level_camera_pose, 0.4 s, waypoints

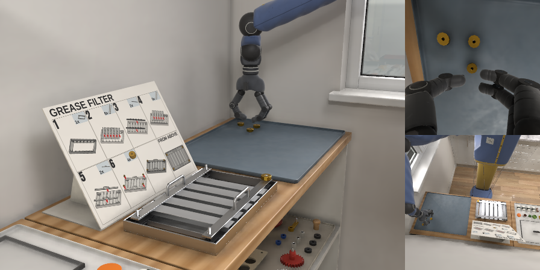R 177 434 1704, 0 100 -1, 88 -1 -48, 26, tips 0 -25 159, 15 24 160, -15 24 161. Base. Camera 488, 0 28 96, 100 1 0
R544608676500600499588499452026t500500500i500500500m500500500 B500500500

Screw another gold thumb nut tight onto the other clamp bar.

R544608678500600500587500452026i500500501
